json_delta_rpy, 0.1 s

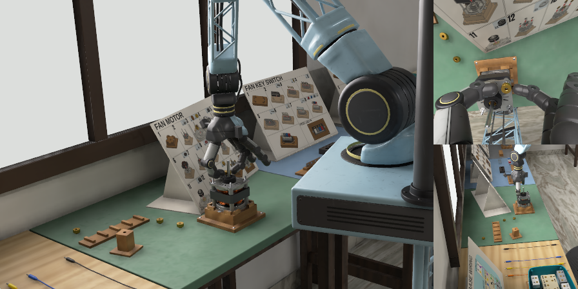R 550 -305 920, 0 0 -100, -43 -90 0, 27, tips 0 -26 157, 30 122 159, 0 24 160, -30 125 157. Base. Camera -184 1257 1524, 42 -86 -29, -90 -42 -6

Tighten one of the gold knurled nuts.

{}
